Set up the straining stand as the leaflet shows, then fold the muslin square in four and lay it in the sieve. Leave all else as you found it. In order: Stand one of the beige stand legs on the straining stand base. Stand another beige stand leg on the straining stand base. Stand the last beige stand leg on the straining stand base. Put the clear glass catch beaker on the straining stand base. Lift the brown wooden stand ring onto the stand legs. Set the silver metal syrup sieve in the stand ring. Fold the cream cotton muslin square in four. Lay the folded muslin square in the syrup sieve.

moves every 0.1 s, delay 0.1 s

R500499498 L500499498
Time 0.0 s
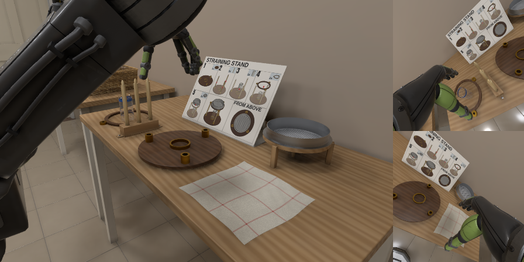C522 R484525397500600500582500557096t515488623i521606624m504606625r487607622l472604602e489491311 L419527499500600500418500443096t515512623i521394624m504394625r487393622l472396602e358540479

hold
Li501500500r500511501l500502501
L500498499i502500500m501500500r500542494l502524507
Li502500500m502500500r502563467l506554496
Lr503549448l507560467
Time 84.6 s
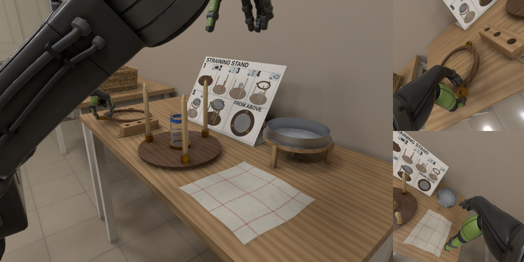C522 R519501389500600500582500557096t515488623i521606624m504606625r487607622l472604602e490491309 L399589515500600500420500440030t515476624i524432625m506430625r490458557l478458551e315536462

L500490500t498512504i501493502m500494503r500501507l501502506
L500500499
Lt499512503
Li500498500r500500502
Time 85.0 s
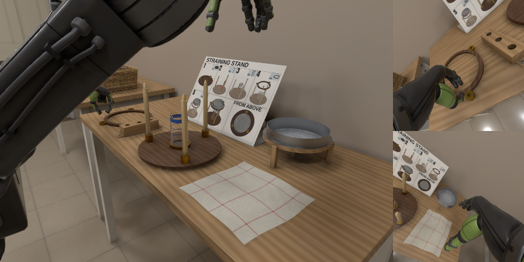C522 R519501389500600500582500557096t515488623i521606624m504606625r487607622l472604602e490491309 L399586515501600500420500440023t515470624i524433625m506433625r490459562l479460556e315536462

Lr500500502l500500502
Lr500500502
Lt500504500i500497500m500497500r500500502
L500499499500500501500t500512500i500488500m500489500l500501501
L501500499499500502500
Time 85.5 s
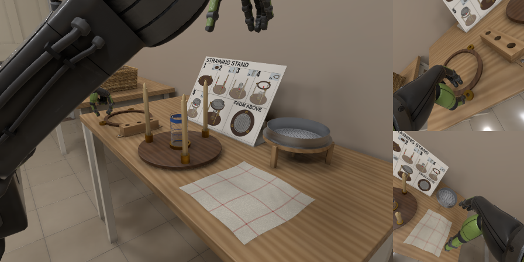C522 R519501389500600500582500557096t515488623i521606624m504606625r487607622l472604602e490491309 L399586515501600500420500440030t515475624i524431625m506430626r490459565l479460559e315536462

L502501500498500504500
L501502500497500505500
L502502500496500505500
L502503500495499506500
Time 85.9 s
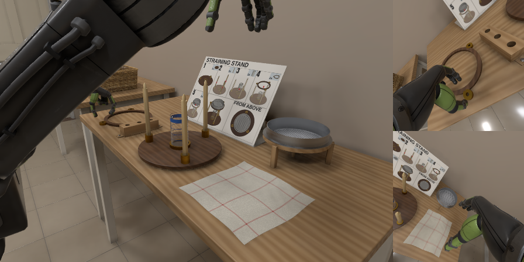C522 R519501389500600500582500557096t515488623i521606624m504606625r487607622l472604602e490491309 L399587515495600497420494440051t515486624i524420625m506420626r490460566l479461560e317537464

L502503500495499506500
L501503500496500506500
L501503500496500506500
L502503499496499506500
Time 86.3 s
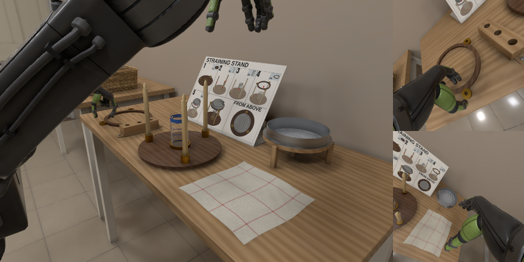C522 R519501389500600500582500557096t515488623i521606624m504606625r487607622l472604602e490491309 L400589515487599490421483440052t515486624i524420625m506420626r490460566l479461560e322540467

L502502499496499506500
L502502499497500505500
L501501500498500503500
L500500500498500502500
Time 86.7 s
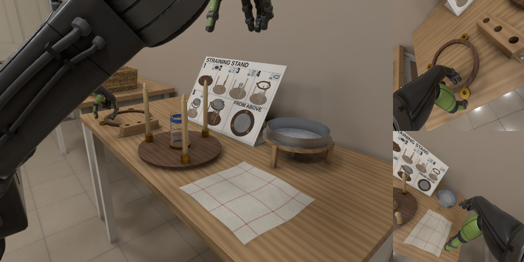C522 R519501389500600500582500557096t515488623i521606624m504606625r487607622l472604602e490491309 L400591515479596484424473441052t515486624i524420625m506420626r490460566l479461560e327542470

hold
L500499499500500501500
hold
hold
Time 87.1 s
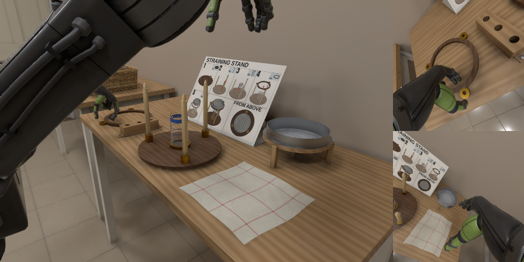C522 R519501389500600500582500557096t515488623i521606624m504606625r487607622l472604602e490491309 L400591515477596482424471442052t515486624i524420625m506420626r490460566l479461560e328543471

L500499499
L500500499
hold
L500501499
L500501499
